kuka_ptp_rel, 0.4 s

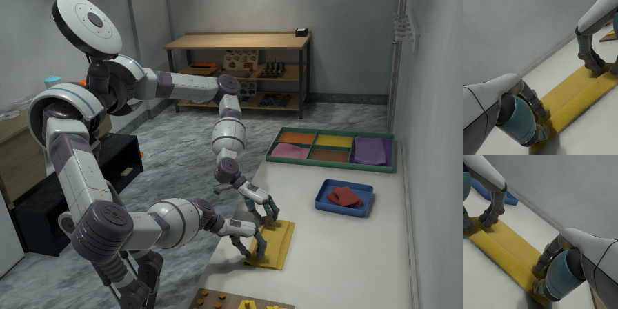R joints 85 53 -113 120 -3 -60 100, 607 -154 34, 27 3 -96, 95 12 27, 16, tips 22 40 153, 30 77 154, 6 76 155. L joints 87 41 -114 115 0 -58 98, 627 38 32, 27 -8 -96, -92 28 -28, 16, tips 22 -40 153, 30 -76 154, 6 -76 154. Torso joints 531. Base. Camera 842 -1306 1024, -21 87 -45, 98 20 -7

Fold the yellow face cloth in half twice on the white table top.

R: PTP_REL {A1 -0.28, A2 -0.51, A3 0.32, A4 -1.38, A5 0.11, A6 0.85, A7 -0.03}
R: GRIP(17.0)
R: SET_thumb({thumb_x -1.0, thumb_y -0.4, thumb_z -0.1})
L: PTP_REL {A1 -0.29, A2 -0.40, A3 0.25, A4 -1.34, A5 0.03, A6 0.89, A7 -0.09}
L: GRIP(16.6)
